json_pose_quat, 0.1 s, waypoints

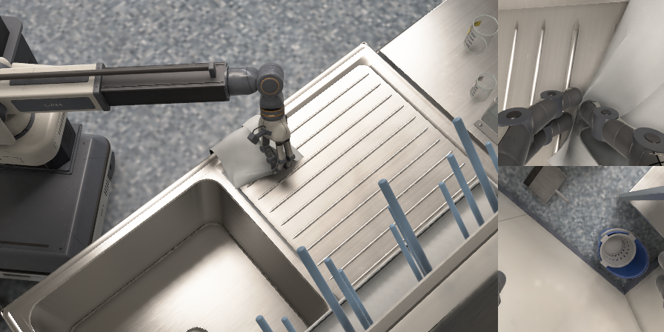R 629 23 1023, 0 0 -100, 0 100 0, 126, tips 0 -75 146, 12 74 147, -12 74 147. L 123 892 920, 51 12 -85, -55 -71 -43, 0, tips 0 8 146, 12 -7 148, -12 -13 146. Camera 808 888 2418, -41 -4 -91, -9 100 0
{"right": {"position": [0.629, 0.023, 1.023], "rotation": [0.001, 0.000, -1.000, 0.001], "gripper": 0.126, "thumb": [0.000, -0.075, 0.146], "index": [0.012, 0.074, 0.147], "middle": [-0.012, 0.074, 0.147]}, "left": {"position": [0.123, 0.892, 0.920], "rotation": [0.155, -0.898, 0.344, -0.227], "gripper": 0.000, "thumb": [0.000, 0.008, 0.146], "index": [0.012, -0.007, 0.148], "middle": [-0.012, -0.013, 0.146]}}

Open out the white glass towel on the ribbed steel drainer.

{"right": {"position": [0.629, 0.024, 1.023], "rotation": [0.000, 0.000, -1.000, 0.000]}, "left": {"position": [0.127, 0.895, 0.920], "rotation": [0.159, -0.898, 0.344, -0.225], "thumb": [0.000, -0.002, 0.142], "index": [0.012, 0.004, 0.144], "middle": [-0.012, -0.011, 0.145]}}
